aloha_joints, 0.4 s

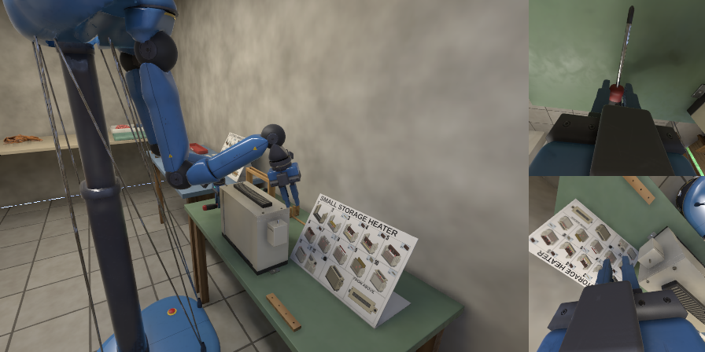R joints 34 0 120 0 -103 97, 408 -437 337, 24 -17 -96, -71 64 -29, 20. L joints 4 4 66 0 -72 -5, 415 239 58, -4 0 -100, -2 -100 0, 26. Torso joints 844. Base. Camera -97 -1101 708, 49 81 -32, 86 -51 0
[0.069, 0.066, 1.150, 0.000, -1.260, -0.090, 0.28, 0.594, -0.001, 2.097, -0.002, -1.798, 1.702, 0.22, 0.844, 0.000, 0.000, 0.000]

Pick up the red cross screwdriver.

[0.033, 0.059, 1.356, 0.048, -1.391, 0.105, 0.00, 0.550, 0.022, 2.113, 0.219, -1.826, 1.684, 0.33, 0.844, 0.000, 0.000, 0.000]
